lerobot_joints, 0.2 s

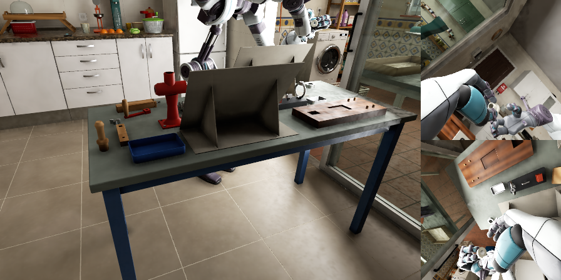R joints -15 113 38 126 149 -39 108, 571 -120 1140, 0 100 -1, 9 -1 -100, 50, tips 21 23 153, 34 93 154, 9 93 155. L joints 41 30 -21 135 57 -31 68, 571 -30 1140, 0 -100 0, -97 1 -26, 11, tips 22 -40 153, 33 -73 155, 9 -72 154. Torso joints 431. Base. Camera 925 -1475 1230, -49 73 -47, 83 56 1
{"right_j1.pos": -15.2, "right_j2.pos": 113.1, "right_j3.pos": 38.5, "right_j4.pos": 125.7, "right_j5.pos": 148.6, "right_j6.pos": -39.3, "right_j7.pos": 108.0, "right_grip.pos": 42, "right_thumb_x.pos": 21.4, "right_thumb_y.pos": 22.7, "right_thumb_z.pos": 153.3, "right_index_x.pos": 33.8, "right_index_y.pos": 93.4, "right_index_z.pos": 154.3, "right_middle_x.pos": 9.0, "right_middle_y.pos": 93.5, "right_middle_z.pos": 154.5, "left_j1.pos": 41.4, "left_j2.pos": 29.9, "left_j3.pos": -20.5, "left_j4.pos": 135.4, "left_j5.pos": 57.1, "left_j6.pos": -31.2, "left_j7.pos": 67.5, "left_grip.pos": 10, "left_thumb_x.pos": 21.8, "left_thumb_y.pos": -40.3, "left_thumb_z.pos": 153.2, "left_index_x.pos": 33.4, "left_index_y.pos": -72.5, "left_index_z.pos": 154.7, "left_middle_x.pos": 9.0, "left_middle_y.pos": -71.8, "left_middle_z.pos": 153.8, "t1.pos": 431.1, "forward.pos": 0.0, "left.pos": 0.0, "turn_left.pos": 0.0}

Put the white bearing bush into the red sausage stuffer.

{"right_j1.pos": -15.3, "right_j2.pos": 113.0, "right_j3.pos": 38.5, "right_j4.pos": 125.8, "right_j5.pos": 148.7, "right_j6.pos": -39.1, "right_j7.pos": 107.9, "right_grip.pos": 42, "right_thumb_x.pos": 21.5, "right_thumb_y.pos": 23.0, "right_thumb_z.pos": 153.3, "right_index_x.pos": 33.8, "right_index_y.pos": 93.5, "right_index_z.pos": 154.0, "right_middle_x.pos": 9.0, "right_middle_y.pos": 93.6, "right_middle_z.pos": 154.5, "left_j1.pos": 41.4, "left_j2.pos": 29.8, "left_j3.pos": -20.7, "left_j4.pos": 135.3, "left_j5.pos": 57.1, "left_j6.pos": -31.2, "left_j7.pos": 67.4, "left_grip.pos": 0, "left_thumb_x.pos": 23.3, "left_thumb_y.pos": -51.2, "left_thumb_z.pos": 150.2, "left_index_x.pos": 32.3, "left_index_y.pos": -66.7, "left_index_z.pos": 152.8, "left_middle_x.pos": 8.4, "left_middle_y.pos": -66.9, "left_middle_z.pos": 152.0, "t1.pos": 431.1, "forward.pos": 0.0, "left.pos": 0.0, "turn_left.pos": 0.0}
